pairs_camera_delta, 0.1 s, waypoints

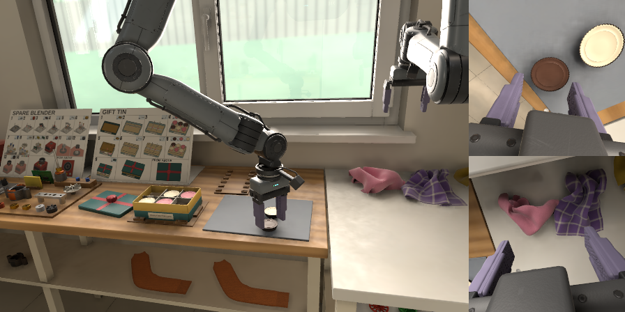R 514 -148 978, 10 87 48, 97 2 -23, 94. L 97 168 861, 6 94 33, 85 -22 48, 60. Base. Camera 488, -6 -94 -33

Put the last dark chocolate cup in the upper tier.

R: position x=+0 y=+0 z=+0 | L: position x=+2 y=+13 z=+5 rotation rx=+0.1 ry=+0.2 rz=+0.1 | base forward=+0 left=+0 turn_left=+0.0
